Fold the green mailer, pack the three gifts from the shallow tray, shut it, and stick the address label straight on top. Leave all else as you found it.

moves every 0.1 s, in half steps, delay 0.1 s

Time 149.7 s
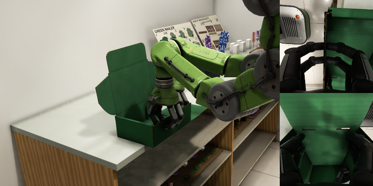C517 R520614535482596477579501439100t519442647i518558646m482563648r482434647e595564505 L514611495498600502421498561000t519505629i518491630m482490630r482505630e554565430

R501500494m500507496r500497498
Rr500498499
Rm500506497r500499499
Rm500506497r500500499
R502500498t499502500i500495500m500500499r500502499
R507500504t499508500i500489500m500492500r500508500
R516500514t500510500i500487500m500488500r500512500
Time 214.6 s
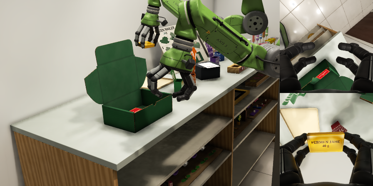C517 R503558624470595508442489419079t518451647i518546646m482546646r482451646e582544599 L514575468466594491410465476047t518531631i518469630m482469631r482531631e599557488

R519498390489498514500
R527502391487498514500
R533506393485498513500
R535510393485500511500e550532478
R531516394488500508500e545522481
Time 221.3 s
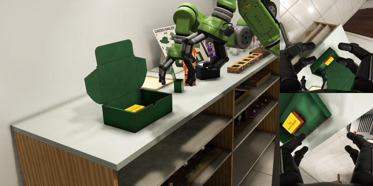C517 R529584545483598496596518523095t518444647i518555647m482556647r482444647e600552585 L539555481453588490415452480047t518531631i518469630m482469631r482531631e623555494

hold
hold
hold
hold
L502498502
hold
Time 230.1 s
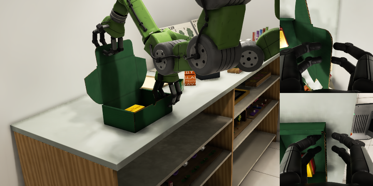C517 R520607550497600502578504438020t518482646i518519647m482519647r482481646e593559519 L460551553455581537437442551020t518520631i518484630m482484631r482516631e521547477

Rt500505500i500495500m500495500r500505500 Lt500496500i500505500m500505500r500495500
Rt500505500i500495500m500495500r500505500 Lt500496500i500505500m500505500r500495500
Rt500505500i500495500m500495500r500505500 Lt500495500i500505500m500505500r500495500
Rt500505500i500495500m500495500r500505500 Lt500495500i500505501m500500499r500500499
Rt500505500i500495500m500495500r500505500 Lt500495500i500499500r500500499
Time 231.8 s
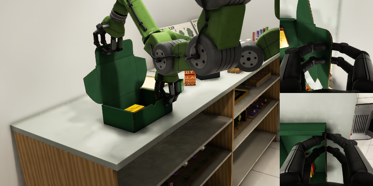C517 R520607550497600503578504438000t518493646i518506646m482506645r482492646e592559519 L461551552455581537437442551004t519512630i518492629m482491629r482511631e522547477

L567518447518500522500
L564530448523500527500
L542542468524500530500i500510496
L517550485522500529500
L505556495522498529500i500510495m500511494
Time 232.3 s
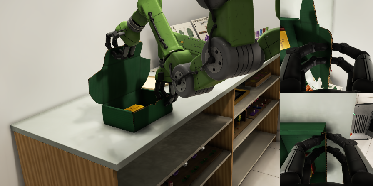C517 R520607550496600503578505438000t518493646i518506646m482505645r482492646e592559519 L472554543439562550452422539001t519512629i518495627m482494627r482510630e537565457

L496554501524498530500
L491550504524500532500
L486552507524500532500
L481556510524500530500t500495498i500510493r500486493
L476556515522500529500
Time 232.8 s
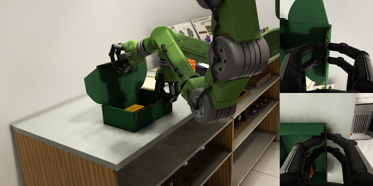C517 R520607550497600503578504438000t518493646i518506646m482505645r482492646e592559519 L470564545426532559475405519000t519510628i518494629m482494629r482510629e545575442

L473554519522500529500
L466554523522500529500i500512491m500512491
L466552523521502527500
L478540516511502517500
L494526501
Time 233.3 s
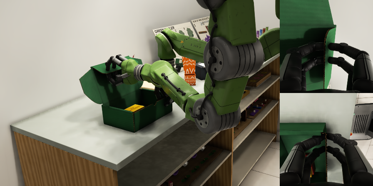C517 R520607550497600503578504438000t518493646i518506646m482506645r482492646e592559519 L463572551422499563500400499001t519511629i518494630m482494630r482511630e544579442

L511504486490498490500
L524488474480498477500i500513489m500513489
Rt500516491r500522488 L531480472475500472500
L531482472476502470500
R501498496 L528482473476500470500
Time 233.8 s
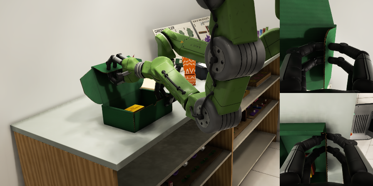C517 R520607550497600503578504438000t518493646i518506646m482506645r482492646e592559519 L467569547423515562488401509001t519511629i518494629m482494630r482511630e545577440

L527482477476500470500
R500496498502500502500 L523482480476500470500
R500496498 L518482483476500470500t500495498i500513489r500485493
R501498496502500502500 L517482485474500470500
R501498496503500503500 L517482487477502473500
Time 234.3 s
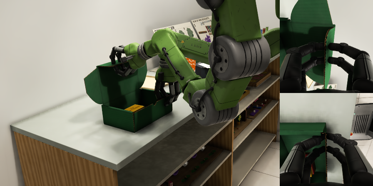C517 R520607550496600503578505438000t518493646i518506646m482506645r482492646e593559519 L473563542430544557465410527001t519511628i518494629m482494629r482511629e543572446

L510488492485502483500
R500498498
hold
Lt500495499r500486494
Rt500512494i500482490m500484492r500517492 Lt500497500i500510493m500510493r500489496
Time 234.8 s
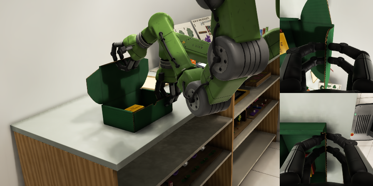C517 R520607550495600505578507438000t519493646i518506646m482506645r482492646e594560518 L475561541436555553457416534000t519511629i518494628m482494629r482511630e541569450

Rt500504498i500494497m500494498r500506498 Lt500499500i500504498m500504498r500496499
Rt500499500i500501500m500501500r500499500 L502506498498500498500t500501500i500499500m500499500r500500499
Rt500499500i500501500m500501500r500499500 Lt500501500r500501500
Rt500498500i500501500m500501500r500498500 L500502500t500502499i500498499m500498499r500502499
Rt500498499i500501499m500501499r500498499 Lt500503499i500498499m500498499r500502500
Rt500494500i500506500m500506500r500495500 Lt500506500i500492500m500493500r500506500
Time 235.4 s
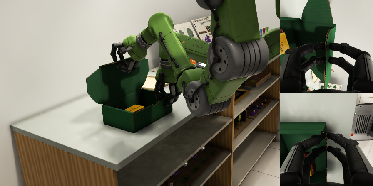C517 R520607550495600505578507438003t519490646i518509647m482509646r482490646e594560518 L475562541436556553456417535005t519513628i518492628m482492629r482513629e541569450

Rt500489501i500513500m500514500r500489500 Lt500511503i500486501m500486501r500511501
Rt500484501i500517500m500518500r500484500 Lt500515503i500481502m500481502r500515501
Rt500486500i500516500m500516500r500485500 Li500485502m500484502r500513501
Rt500491500 Lt500506501i500490501m500490501r500507500
Lr500503500
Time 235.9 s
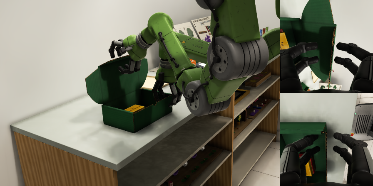C517 R520607550495600505578507438040t519472646i518528647m482528646r482473646e594560518 L475562541436556553456417535041t519529631i518472630m482472631r482529630e541569450

hold
Lt500500499
Rr500499500
hold
R502490498 L505498495
R502452500498500500500 L525492477
R504414509498502500500 L543484454498502498500
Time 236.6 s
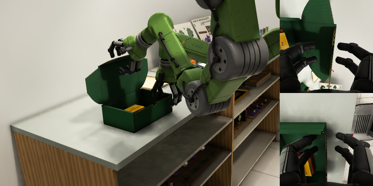C517 R520606550495600504578507438043t519471646i518530647m482529646r482470646e594558519 L475562541436556553456417535044t519530630i518470630m482471631r482530630e542570448

R510410537496502507500 L526478436497504487500
R518430569495502515500 L495478425495504474500
R524444591495502522500 L470482428493502468500
R523448601495504525500 L459484432491502463500
R521450601495504525500 L453486433490504461500
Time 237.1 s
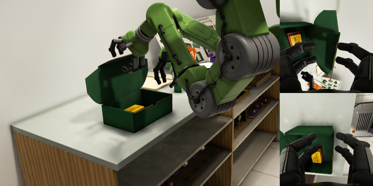C517 R523586565483598501576514436043t519471646i518530647m482529646r482470646e594553524 L476558524449568552443428539044t519530630i518470630m482470631r482530630e540565445

R516452597495502523500 L453488435490506461500
R495450589490500518500 L439500458487508454500
R471446580481496510500 L425512488487512448500
R447446568475494503500 L413520516485514448500
R434450560474494498500 L409526534486514450500
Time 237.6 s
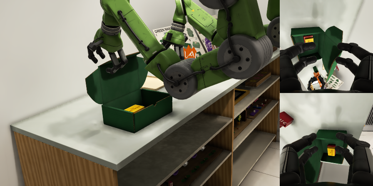C517 R522573588467594489574518435043t519471646i518530647m482529646r482470646e584543542 L461559514485587546424460551044t519530630i518470630m482470631r482530630e517549454

R436454550476494497500 L417528535487514454500
R446460542478494497500 L428526530490512461500
R454464535480494498500 L438526524491510465500
R466472523486496497500 L457516517493508476500
Re482472519 L482508506e466464517
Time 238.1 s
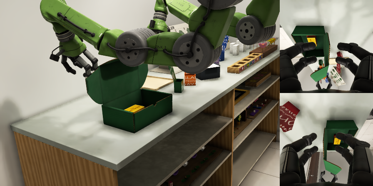C517 R506563600472590467578501437043t519471646i518530647m482529646r482470646e570525562 L442566523525590536422497563044t519530630i518470630m482470631r482530630e491529465

L500502500500500500500e495488503
hold
R503496497 L505498497
hold
hold
